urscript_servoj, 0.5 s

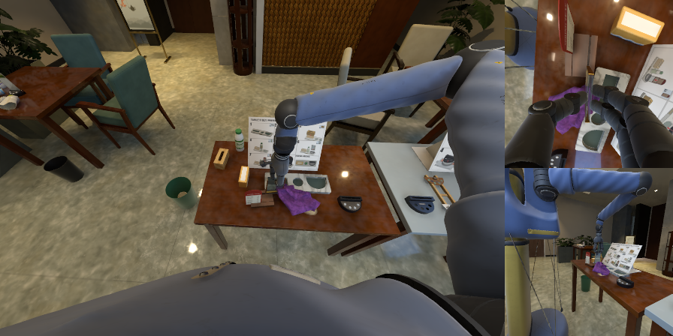R joints 94 29 -111 125 -73 -10 172, 572 -79 917, 3 0 -100, 98 19 3, 2, tips 0 -13 176, 15 12 177, -15 12 179. Torso joints 783. Base. Camera 131 1 1590, 59 5 -80, 8 -100 0
servoj([1.6408, 0.5137, -1.9370, 2.1798, -1.2657, -0.1734, 3.0096])
rq_move(251)
set_thumb([0.000, -0.013, 0.176])
set_index([0.015, 0.012, 0.177])
set_middle([-0.015, 0.012, 0.179])
set_torso([0.783])
set_base([0.000, 0.000, 0.0000])

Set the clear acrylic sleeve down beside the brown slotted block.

servoj([1.6247, 0.5123, -1.9430, 2.1707, -1.2601, -0.1907, 3.0015])
rq_move(254)
set_thumb([0.000, 0.008, 0.166])
set_index([0.015, -0.006, 0.169])
set_middle([-0.015, -0.009, 0.169])
